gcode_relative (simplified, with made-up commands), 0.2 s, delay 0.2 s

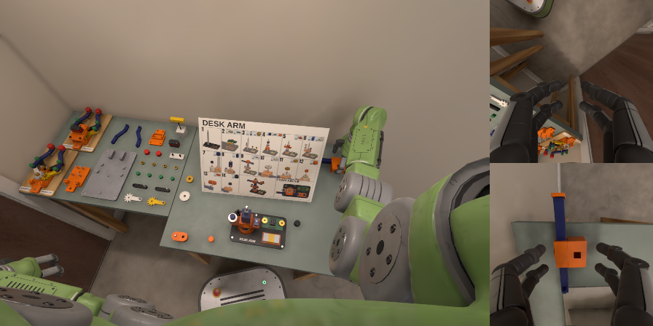R 484 -472 50, 0 0 -100, -95 30 0, 77, tips 18 -47 147, 18 46 147, -18 47 146, -18 -47 147. L 255 520 133, 16 8 -98, -45 89 0, 27, tips 18 21 146, 18 -22 146, -18 -22 146, -18 21 146. Base. Camera 97 -13 863, 48 -9 -87, -19 -98 0

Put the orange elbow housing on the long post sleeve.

T1 G91 G1 X0.3 Y0.5 Z-2.5 A0.0 B0.0 C0.0 S77.6
